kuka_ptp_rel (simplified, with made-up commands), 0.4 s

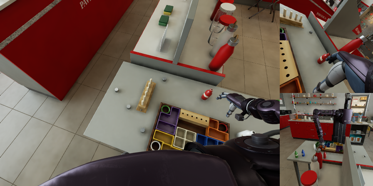R joints 28 99 -87 108 148 10 -58, 296 -451 123, 0 0 -100, 100 0 0, 80, tips 13 -6 105, 20 86 105, 5 86 105, -8 34 56, -18 33 50. Torso joints 846. Base. Camera 117 -16 699, 48 -7 -88, -15 -99 0

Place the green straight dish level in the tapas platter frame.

PTP_REL {A1 -0.35, A2 -0.13, A3 0.44, A4 -0.13, A5 0.50, A6 -0.07, A7 -0.42}
SET_base({forward -6.7, left 20.4, turn_left -9.85})
